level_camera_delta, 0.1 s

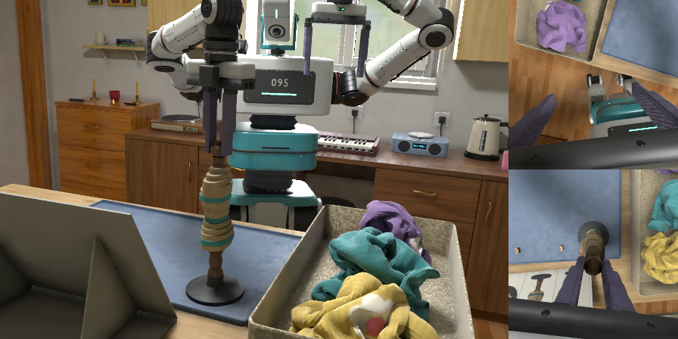R -61 199 916, 0 100 0, 84 0 -55, 29. L 207 59 1254, 0 100 0, -100 0 -8, 128. Base. Camera 514, 1 25 97, 100 -4 0

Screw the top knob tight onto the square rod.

R500500500500531500494 L500500500 B500500500
